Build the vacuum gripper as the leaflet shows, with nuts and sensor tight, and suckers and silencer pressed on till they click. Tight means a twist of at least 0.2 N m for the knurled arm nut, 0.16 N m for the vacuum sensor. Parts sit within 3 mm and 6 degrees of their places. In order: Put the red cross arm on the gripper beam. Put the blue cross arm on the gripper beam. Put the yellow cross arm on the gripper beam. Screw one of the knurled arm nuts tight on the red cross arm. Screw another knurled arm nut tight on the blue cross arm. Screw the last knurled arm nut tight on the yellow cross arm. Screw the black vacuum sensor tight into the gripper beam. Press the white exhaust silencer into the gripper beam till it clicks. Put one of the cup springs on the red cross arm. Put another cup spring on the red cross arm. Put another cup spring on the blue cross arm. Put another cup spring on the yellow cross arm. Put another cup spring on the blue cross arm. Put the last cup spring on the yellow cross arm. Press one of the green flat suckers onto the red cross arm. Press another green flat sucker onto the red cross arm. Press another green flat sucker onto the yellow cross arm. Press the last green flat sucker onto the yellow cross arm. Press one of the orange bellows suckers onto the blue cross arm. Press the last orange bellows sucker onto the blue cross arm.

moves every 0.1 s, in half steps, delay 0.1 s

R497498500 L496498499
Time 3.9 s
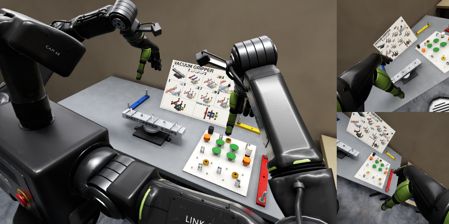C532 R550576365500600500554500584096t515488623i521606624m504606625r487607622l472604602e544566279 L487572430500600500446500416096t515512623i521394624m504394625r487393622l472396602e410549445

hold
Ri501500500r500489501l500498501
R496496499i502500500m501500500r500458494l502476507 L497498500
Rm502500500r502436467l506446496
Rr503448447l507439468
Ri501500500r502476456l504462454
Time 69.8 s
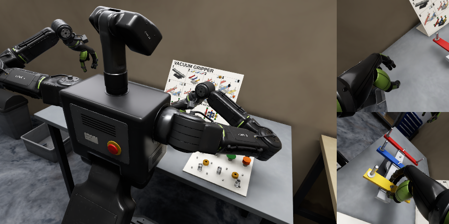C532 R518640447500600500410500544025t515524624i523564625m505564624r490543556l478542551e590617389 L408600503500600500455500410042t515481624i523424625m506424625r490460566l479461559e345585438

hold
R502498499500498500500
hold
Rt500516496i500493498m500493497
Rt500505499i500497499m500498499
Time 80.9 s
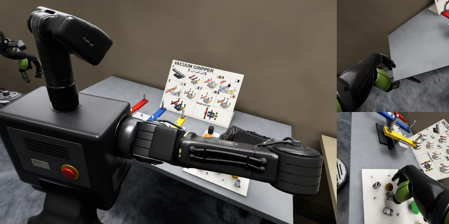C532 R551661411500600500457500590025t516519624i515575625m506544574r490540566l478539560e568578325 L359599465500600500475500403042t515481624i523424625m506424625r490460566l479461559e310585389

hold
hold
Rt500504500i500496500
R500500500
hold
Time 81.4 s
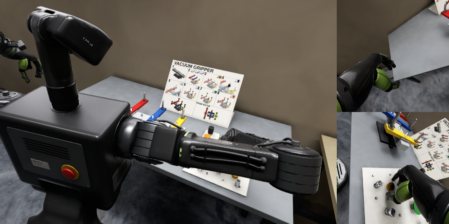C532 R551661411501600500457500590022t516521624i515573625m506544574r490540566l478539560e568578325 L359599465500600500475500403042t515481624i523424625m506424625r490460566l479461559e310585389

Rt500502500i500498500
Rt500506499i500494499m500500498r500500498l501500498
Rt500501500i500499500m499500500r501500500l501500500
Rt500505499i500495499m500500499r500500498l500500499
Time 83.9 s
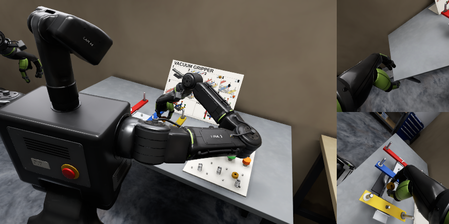C532 R499630449500600500406500535010t515529624i516564626m506545563r490541557l478541552e565608388 L359599466500600500475500403042t515481624i523424625m506424625r490460566l479461559e310585389

R417484560501464501500t502514496r500501499l500501499
R418484558500464500500
R419484557500464500500
R419484557501464501500
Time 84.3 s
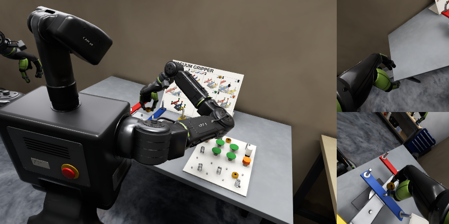C532 R481627463500600500400500508010t516529624i516564626m506545563r490542556l478542551e548608410 L359600466500600500475500403042t515481624i523424625m506424625r490460566l479461559e310585389

R422484554503466500500
R436488545503468500500
R452494533503472500500
R466500523501484501500
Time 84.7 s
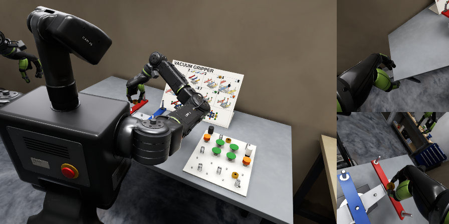C532 R467625473500600500401500484010t516529624i516564626m506545563r490542556l478542551e530603424 L359600466500600500475500403042t515481624i523424625m506424625r490460566l479461559e310585389

R475508514500494500500e469488517
R487518509
R496522501
R500518497
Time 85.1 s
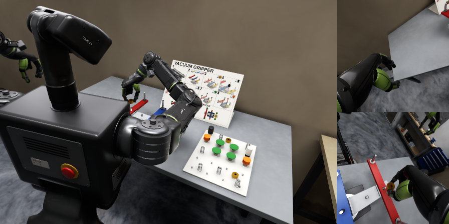C532 R463629476500600500402500481010t516529624i516564626m506545563r490542556l478542551e526603426 L359600466500600500475500403042t515481624i523424625m506424625r490460566l479461559e310585389

hold
hold
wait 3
R503496494
hold
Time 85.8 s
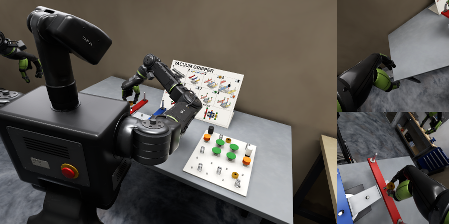C532 R463630476500600500402500482010t516529624i516564626m506545563r490542556l478542551e527604426 L359600466500600500475500403042t515481624i523424625m506424625r490460566l479461559e310585389

hold
R503498497
hold
hold
Re507484499
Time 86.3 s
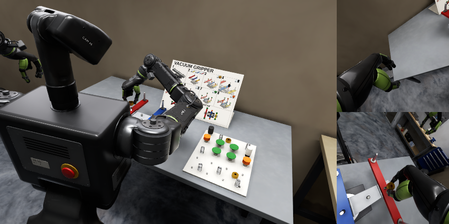C532 R463630476500600500402500482010t516529624i516564626m506545563r490542556l478542551e527604426 L359600466500600500475500403042t515481624i523424625m506424625r490460566l479461559e310585389

Re514462501
Re516454499
Re511454501
Re508452500
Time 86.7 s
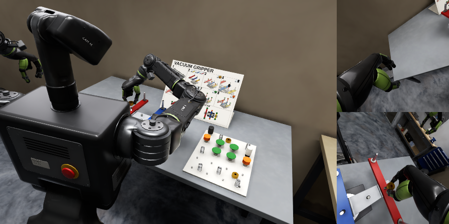C532 R463630476500600500402500481010t516529624i516564626m506545563r490542556l478542551e530595425 L359600466500600500475500403042t515481624i523424625m506424625r490460566l479461559e310585389

Re509456498
Re504464496
hold
hold
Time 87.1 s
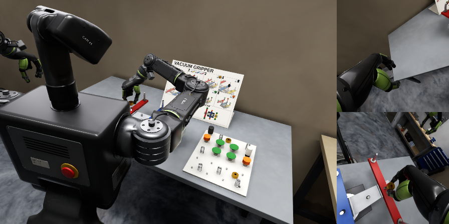C532 R463630476500600500402500482010t516529624i516564626m506545563r490542556l478542551e532588425 L359600466500600500475500403042t515481624i523424625m506424625r490460566l479461559e310585389

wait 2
R502502496
R502506496
R502510496
R502510496
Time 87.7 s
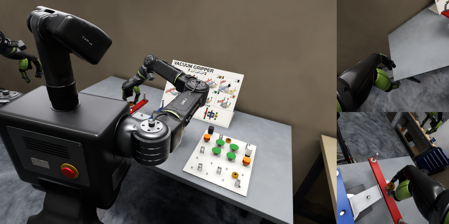C532 R463631475500600500402500482010t516529624i516564626m506545563r490542556l478542551e532589425 L359600466500600500475500403042t515481624i523424625m506424625r490460566l479461559e310585389

R502510496
R502508496
R500508497
R500510497
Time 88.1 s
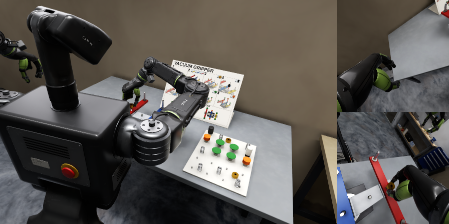C532 R463634475500600500402500482010t516529624i516564626m506545563r490542556l478542551e532591425 L359600466500600500475500403042t515481624i523424625m506424625r490460566l479461559e310585389

R500510497
R503508497
R503508497
R503508497
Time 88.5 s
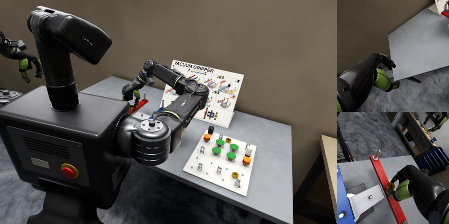C532 R463636475500600500402500482010t516529624i516564626m506545563r490542556l478542551e532592424 L359600466500600500475500403042t515481624i523424625m506424625r490460566l479461559e310585389

R501504499
R500498497
hold
hold
hold
